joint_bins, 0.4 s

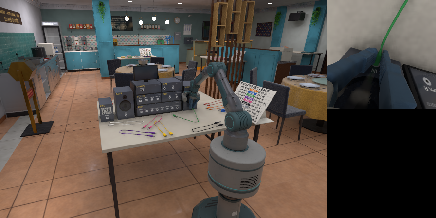R joints -4 42 83 2 42 -6, 717 56 840, 22 4 -97, -15 99 1, 11. Torso joints 65. Base. Camera -974 705 1511, 91 -20 -36, -22 -98 -1

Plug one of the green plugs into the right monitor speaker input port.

127 128 128 127 129 129 63 128 128 128 128
